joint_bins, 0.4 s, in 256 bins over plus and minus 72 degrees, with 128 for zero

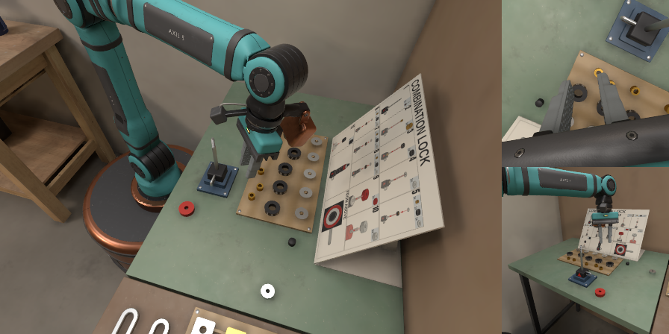R joints 41 -5 100 -11 92 -58, 425 -370 166, -22 -7 -97, -31 95 0, 29. Camera 406 -769 655, 4 63 -78, 100 -6 0

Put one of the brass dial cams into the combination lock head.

119 130 143 113 115 123 67
